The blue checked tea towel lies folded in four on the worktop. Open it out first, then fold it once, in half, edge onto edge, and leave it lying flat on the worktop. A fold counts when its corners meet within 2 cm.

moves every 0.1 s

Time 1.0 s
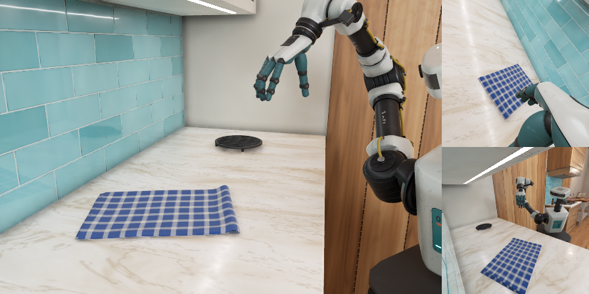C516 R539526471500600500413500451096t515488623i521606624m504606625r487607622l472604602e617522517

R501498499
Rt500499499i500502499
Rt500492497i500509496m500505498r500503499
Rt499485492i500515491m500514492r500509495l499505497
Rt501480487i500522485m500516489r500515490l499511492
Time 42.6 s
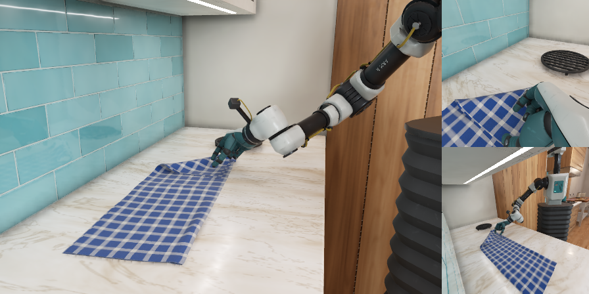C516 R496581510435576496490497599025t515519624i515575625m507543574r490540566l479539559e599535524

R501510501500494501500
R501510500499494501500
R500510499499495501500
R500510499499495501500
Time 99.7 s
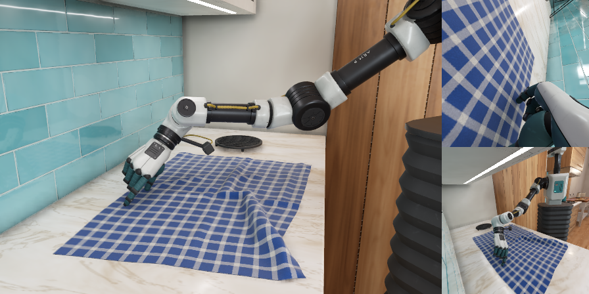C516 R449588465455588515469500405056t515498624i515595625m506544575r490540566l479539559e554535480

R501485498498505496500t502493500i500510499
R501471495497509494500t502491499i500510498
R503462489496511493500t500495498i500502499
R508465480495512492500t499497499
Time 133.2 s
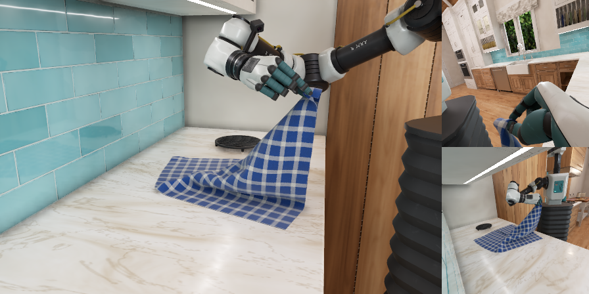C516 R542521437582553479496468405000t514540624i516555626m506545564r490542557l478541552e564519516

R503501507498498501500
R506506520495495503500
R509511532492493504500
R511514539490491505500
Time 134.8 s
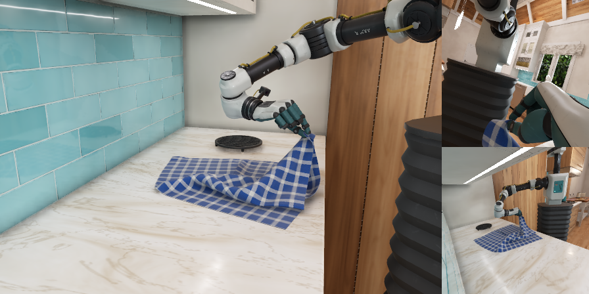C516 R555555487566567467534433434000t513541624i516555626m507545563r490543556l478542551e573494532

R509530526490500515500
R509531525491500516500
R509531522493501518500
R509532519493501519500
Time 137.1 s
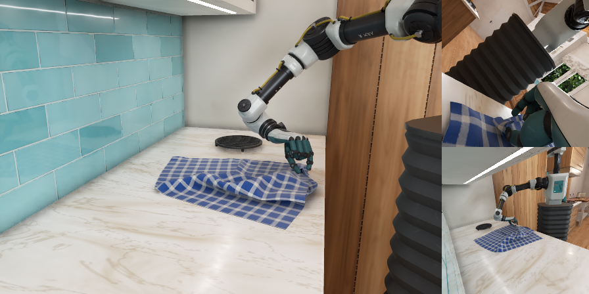C516 R560585506522583449568449446011t515529624i515567625m506544574r490540566l478540558e576494535

R497484506500504488500t501485500
R496480507501506485500t501489500
R497481506503506484500t500500501
R497480504505507484500t500505500
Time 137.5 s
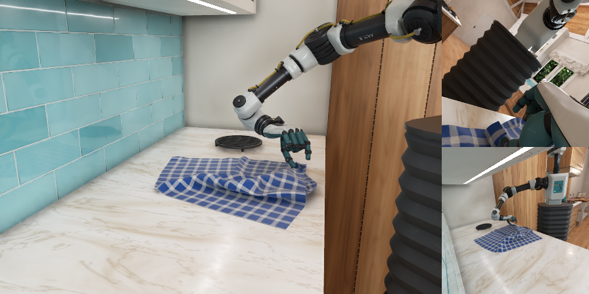C516 R558579509534579449553439441029t515514624i515573625m506544574r490540566l479539559e578498535

R497481502506506484500t500506500
R498480502508506485500
R498480501509505485500
R498478501509504485500
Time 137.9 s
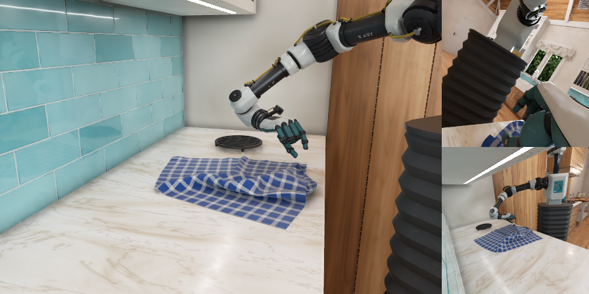C516 R557572511546576454535436431024t515520624i515573625m506544574r490540566l479539559e576495534

R498480500508503487500
R500486500505501492500
hold
hold
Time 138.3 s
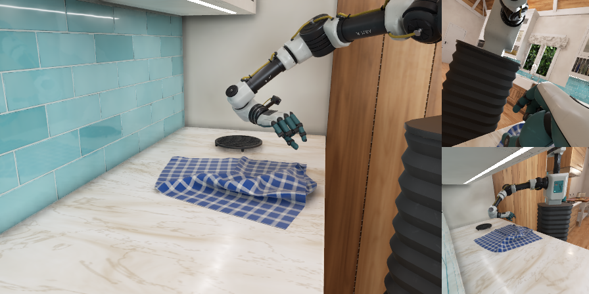C516 R557567511555572458525438426024t515520624i515573625m506544574r490540566l479539559e574492533

hold
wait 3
R502497499
hold
hold
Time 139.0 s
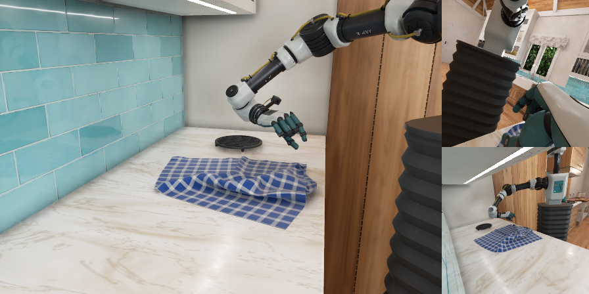C516 R557567511554572458525438426024t515520624i515573625m506544574r490540566l479539559e574491533

R500498498502501499500
R491498493506503496500
R481498487511506494500
R475499483514509492500
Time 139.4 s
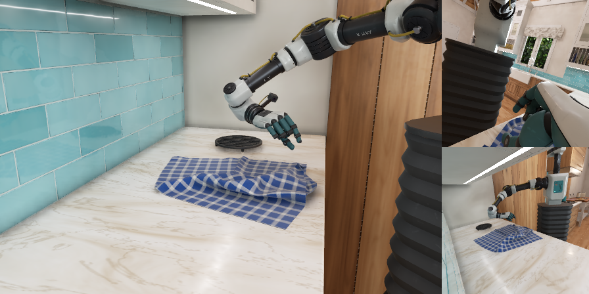C516 R552567509557573462517444419024t515520624i515573625m506544574r490540566l479539559e575494534

R474499483515510492500
R474500483515510492500
R474499484515510493500
R474499484515510493500
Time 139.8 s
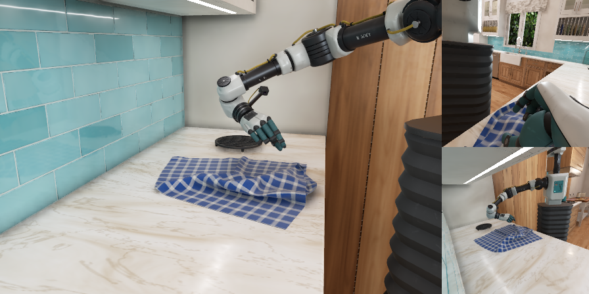C516 R541567503560574469500462408024t515520624i515573625m506544574r490540566l479539559e575499532

R474499484515511494500
R474499484516511494500
R475499485516512495500
R475500485515512495500
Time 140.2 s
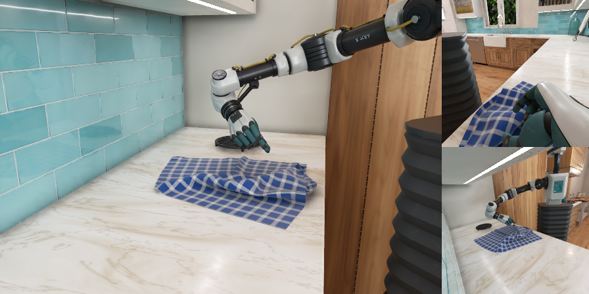C516 R530568498562574476482483403024t515520624i515573625m506544574r490540566l479539559e573504530

R476500485515512496500
R475500484515513497500
R475499485515513497500
R476500485514514498500
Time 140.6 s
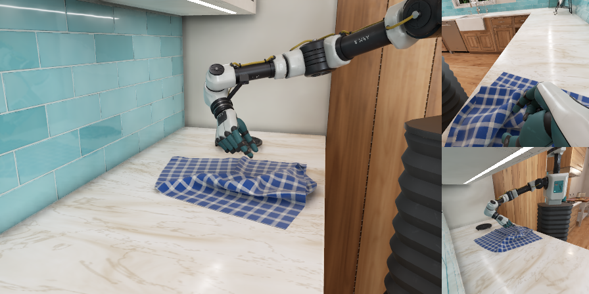C516 R520568492563575480465504406024t515520624i515573625m506544574r490540566l479539559e572508528

R477500485514514498500
R477499486513514499500
R477499486513515500500
R476500486513516501500
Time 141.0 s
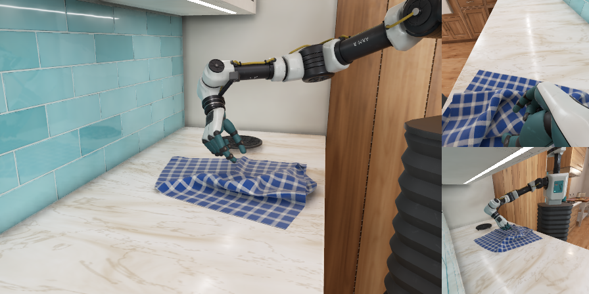C516 R510569487560578482447521418024t515520624i515573625m506544574r490540566l479539559e570511525

R477500486512516501500
R477500486511516501500
R477500486511516502500
R478500486511517503500
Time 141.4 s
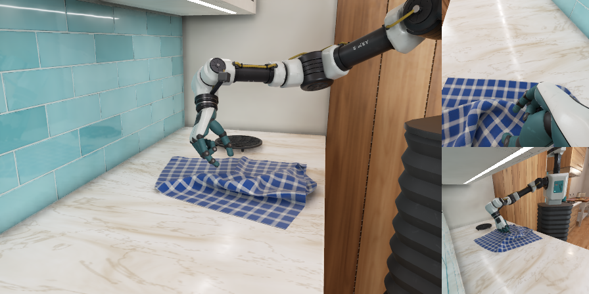C516 R500570482555582481430532436024t515520624i515573625m506544574r490540566l479539559e569517521

R478500486510517504500
R479501487509517505500
R479501487508517505500
R480501488508518506500
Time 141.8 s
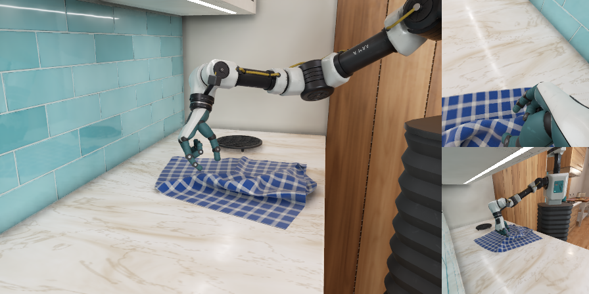C516 R490571477545587479415534459024t515520624i515573625m506544574r490540566l479539559e568523516

R480501487507518507500
R481502488506517507500
R481503488505517507500
R481504488505518508500
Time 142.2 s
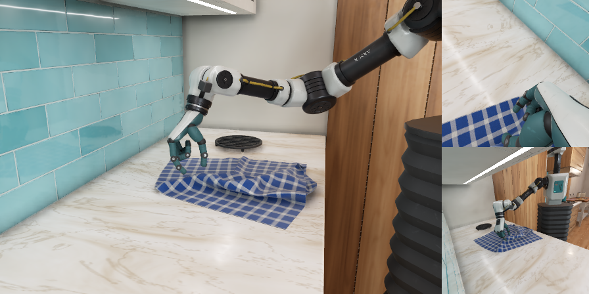C516 R481572472531592477405528484024t515520624i515573625m506544574r490540566l479539559e567530509

R483505488505518509500
R484507489504518509500
R485509490504517509500
R488513492504517508500
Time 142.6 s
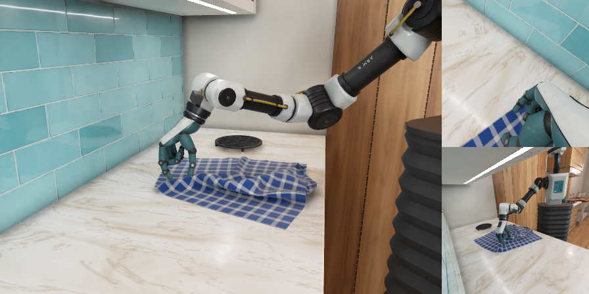C516 R474575468516596477402518506024t515520624i515573625m506544574r490540566l479539559e568539499

R491516493504518508500
R495520495505518508500
R499521496505517508500
R502520498505514507500
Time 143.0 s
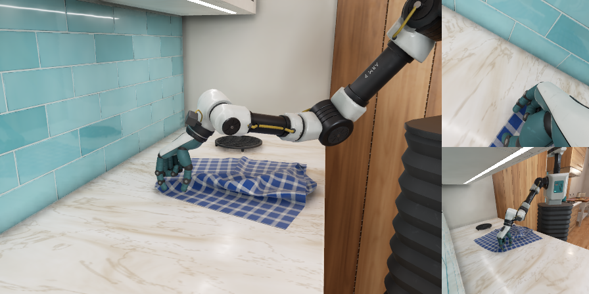C516 R471584466498598481406505533024t515520624i515573625m506544574r490540566l479539559e572547489

R503516499505512506500
R502510499503507504500
hold
Rt500502500i500497500
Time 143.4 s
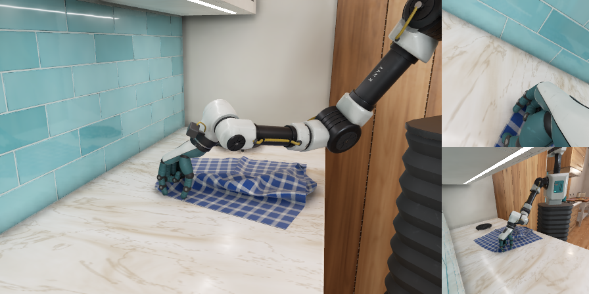C516 R471587466492598485409499541023t515520624i515573625m506544574r490540566l479539559e575551484

Rt500507499i500493499m500500498r500500498l500500499
Rt501510498i501490498m500500497r500500497l500500497
Rt500507499i500494499m500500497
R497501501500501500500t500502500i500498500m500500497r500500497l500500498
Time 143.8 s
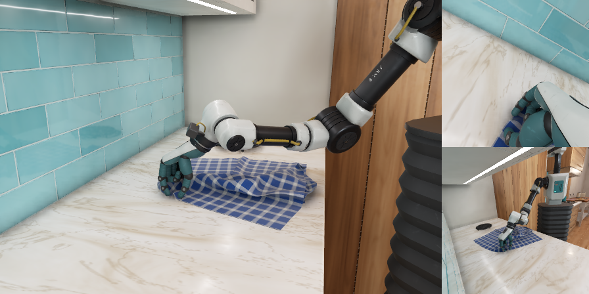C516 R471588466492598485409499541011t516528623i516565624m506543571r490540563l479540556e575551484

R492500503t499499501i499501501m500500497r500500497l500500498
R486500505500501500500t499498501i499502501l500501498
R481501506501502500500r500501499l500501500
R478501507501503499500t500501500m500500501r500501500l500500501
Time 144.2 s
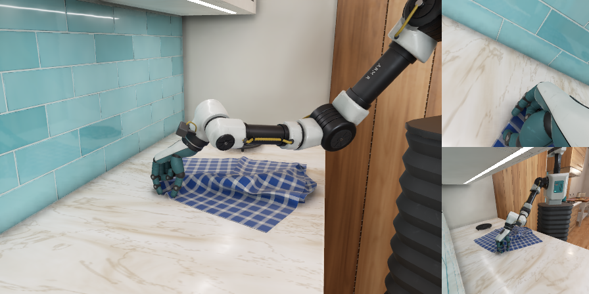C516 R465588468491598485410499544015t515525624i515566625m506543568r490541561l478540555e571549482

R477501507t500501500m500500502r500500502l500499502
R477501507500502500500m500500503
R478501507500502500500r500500502l501500502
R482501506500502500500i500502500m500500502
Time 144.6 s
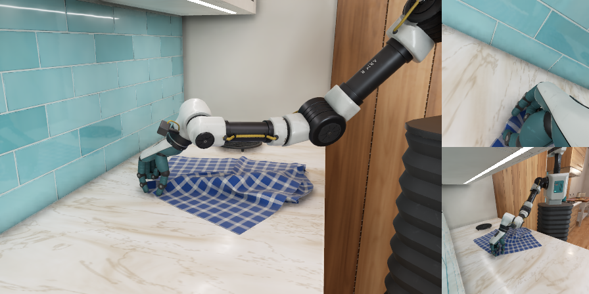C516 R455588471492599485411500546015t516525624i515566625m506543571r490541563l479540557e563544476

R486501505500502500500r500500501
R492501503m500500502r500500501
Ri500501501l500499501
hold
R501501500
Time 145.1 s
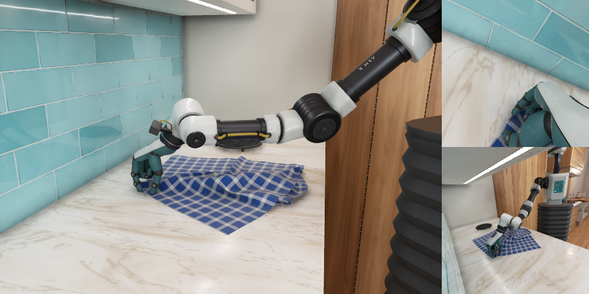C516 R452588472491598485412499548015t516525624i516566625m506543573r490541564l479539558e559541474

Rt499500500r500500501
hold
R502497499502497501500
R502487499505491503500t499497500i499505500
R502477499508486505500t500494500i500508500m500501501l500500501
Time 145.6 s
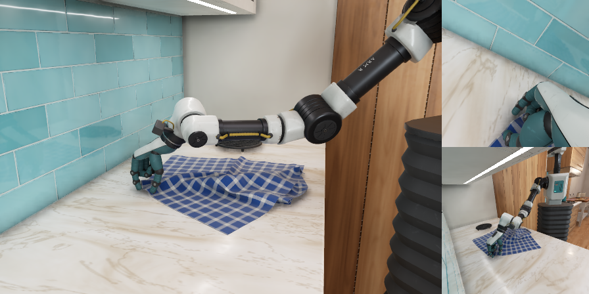C516 R452585472490599489409495541018t515523624i515569625m506543573r490541565l479539559e560542475

R502470499510483506500t500493500i500508500r500500501
R505470497510483505500
R507471495510483505500
R509473492510483505500
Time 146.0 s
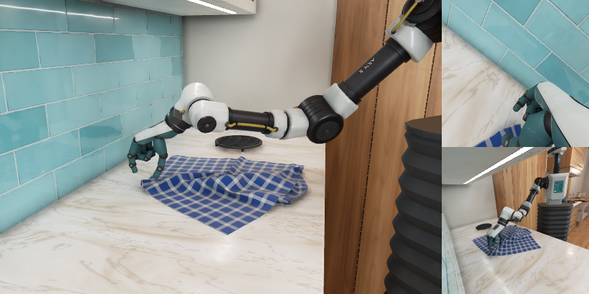C516 R453575472484599499403485520027t515518624i515576625m506544574r490541566l479539560e563543480

R513477489510483505500
R517481486510482504500
R521485484510482503500
R522488483510482503500
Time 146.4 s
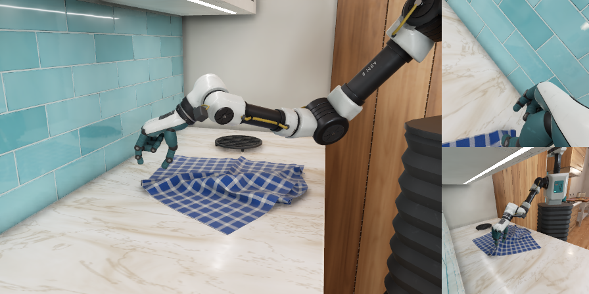C516 R460567466477597509403478490027t515518624i515576625m506544574r490541566l479539560e568546485

R523491482509482503500
R523493482509482503500
R524495482509482503500
R524496481509482503500
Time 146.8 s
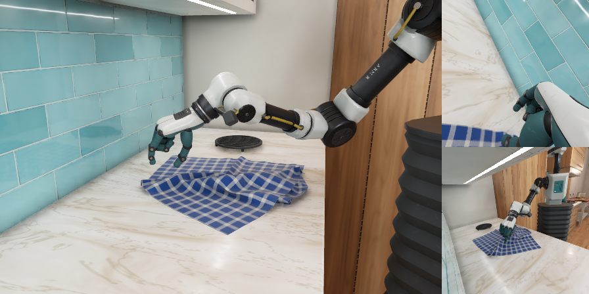C516 R468565459469594515410477463027t515518624i515576625m506544574r490541566l479539560e574549489

R524497481509482504500
R524498480509482504500
R524499481509482504500
R524499481508482504500
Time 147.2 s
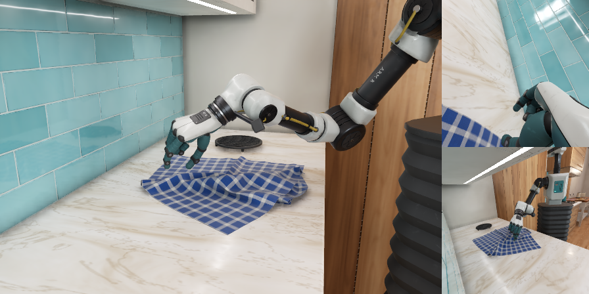C516 R477565452459590519424478439027t515518624i515576625m506544574r490541566l479539560e581551491

R524500481508482504500
R524500481508482504500
R525501481508482504500
R525503481508482504500
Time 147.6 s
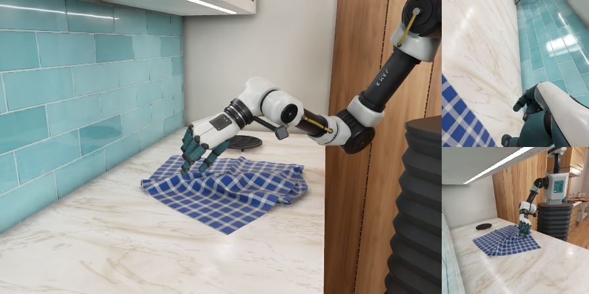C516 R487565444450585517443482420027t515518624i515576625m506544574r490541566l479539560e588554492

R524505481508482505500
R524507481508482505500
R524511482507482505500
R523513483507482505500
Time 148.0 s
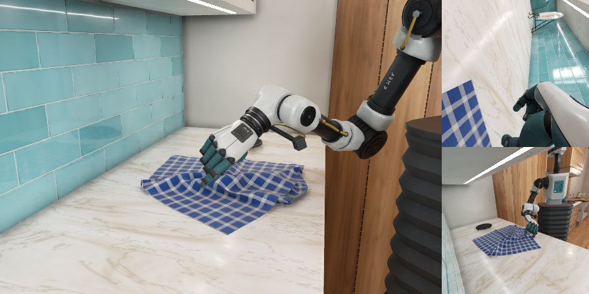C516 R496569437440579512466489407027t515518624i515576625m506544574r490541566l479539560e595557491

R522516483507481505500
R521518484507481505500
R520519485507482506500
R517516487506485505500
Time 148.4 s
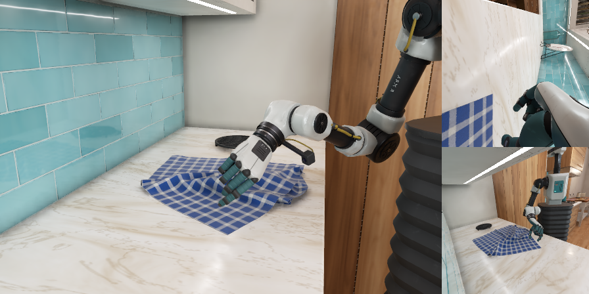C516 R504576431432573504491497400027t515518624i515576625m506544574r490541566l479539560e603559489

R510509492
R503501497501497501500
R500499499
hold
